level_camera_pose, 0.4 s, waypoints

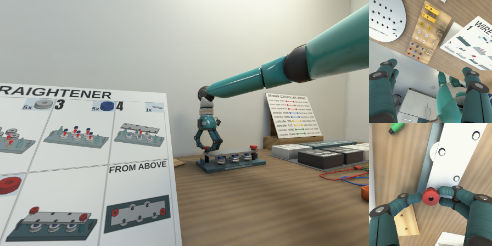R 94 135 517, 1 100 0, 60 -1 -80, 30, tips 0 -25 129, 12 22 131, -12 23 130. L -464 -175 7, 0 100 0, 75 0 66, 126, tips 0 75 145, 12 -74 147, -12 -74 147. Base. Head -41 2. Camera 202, 0 4 100, 100 0 0
R523534379501600500560499420030t500500500i500500500m500500500 L384456252500600500575500566126t500500500i500500500m500500500 B500500500 E500500

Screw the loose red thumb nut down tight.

R523534379501600500564499423027t500503500i500498500m500498500 E501500
